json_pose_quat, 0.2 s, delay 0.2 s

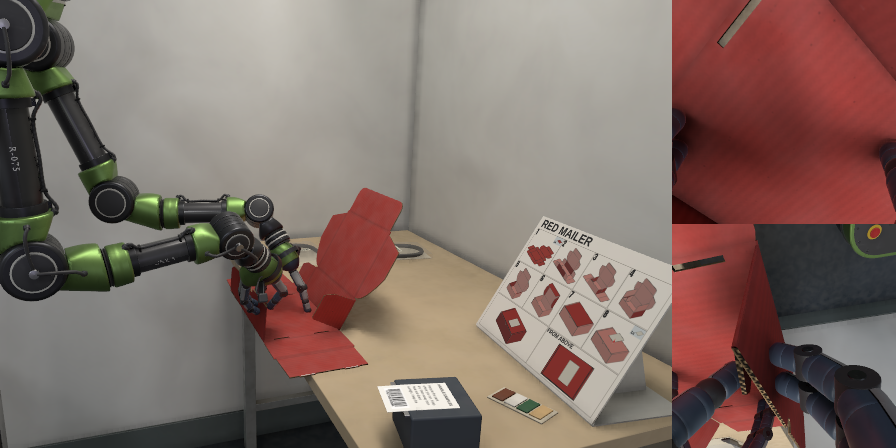R 493 -64 67, 0 50 -87, -100 6 3, 16, tips 0 -34 144, 12 -2 146, -12 0 147. L 592 71 16, 0 1 -100, 65 -76 0, 126, tips 0 75 145, 12 -73 147, -12 -74 147. Base. Camera 234 -1253 553, 34 91 -24, 94 -35 2
{"right": {"position": [0.493, -0.064, 0.067], "rotation": [0.178, -0.660, 0.705, 0.189], "gripper": 0.016, "thumb": [0.000, -0.034, 0.144], "index": [0.012, -0.002, 0.146], "middle": [-0.012, 0.000, 0.147]}, "left": {"position": [0.592, 0.071, 0.016], "rotation": [0.003, -0.939, -0.344, -0.001], "gripper": 0.126, "thumb": [0.000, 0.075, 0.145], "index": [0.012, -0.073, 0.147], "middle": [-0.012, -0.074, 0.147]}, "base": [0.000, 0.000, 0.000]}

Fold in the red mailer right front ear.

{"right": {"position": [0.491, -0.073, 0.066], "gripper": 0.017, "thumb": [0.000, -0.036, 0.144], "index": [0.012, -0.001, 0.146], "middle": [-0.012, 0.002, 0.147]}, "left": {"position": [0.589, 0.072, 0.004], "rotation": [-0.004, -0.940, -0.340, 0.000], "gripper": 0.116, "thumb": [0.000, 0.070, 0.147], "index": [0.012, -0.067, 0.150], "middle": [-0.012, -0.064, 0.151]}}
